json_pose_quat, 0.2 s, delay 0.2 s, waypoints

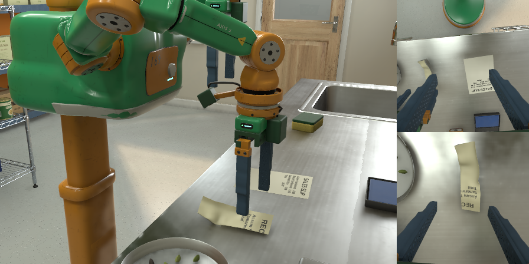R 392 -181 70, 1 1 -100, 10 100 1, 79. L 277 -37 225, 0 0 -100, 0 100 0, 80. Camera 542 -748 374, -38 87 -33, 91 40 1
{"right": {"position": [0.392, -0.181, 0.070], "rotation": [0.004, 0.048, 0.999, 0.007], "gripper": 0.079}, "left": {"position": [0.277, -0.037, 0.225], "rotation": [0.001, 0.001, -1.000, -0.001], "gripper": 0.080}}

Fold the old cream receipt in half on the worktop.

{"right": {"position": [0.374, -0.182, 0.144], "rotation": [0.002, 0.047, 0.999, 0.007]}, "left": {"position": [0.277, -0.036, 0.225], "rotation": [0.000, 0.001, -1.000, 0.000]}}
